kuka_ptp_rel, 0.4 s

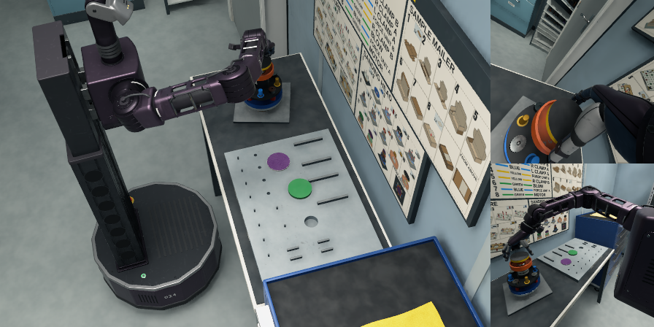R joints 107 19 -111 93 -83 38 -165, 517 81 208, 0 0 -100, 51 86 0, 81, tips 13 -11 103, 20 89 104, 5 90 105, -9 33 56, -18 33 49. Torso joints 592. Base. Camera 131 -1399 1577, 12 61 -78, 96 -28 -7

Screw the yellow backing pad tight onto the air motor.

PTP_REL {A1 -0.16, A2 0.02, A3 0.14, A4 -0.09, A5 0.27, A6 0.02, A7 -0.54}
GRIP(77.8)
SET_thumb({thumb_x 0.0, thumb_y 5.0, thumb_z 0.8})
SET_index({index_x -0.3, index_y -7.3, index_z 1.1})
SET_middle({middle_x 0.2, middle_y -5.4, middle_z 0.1})
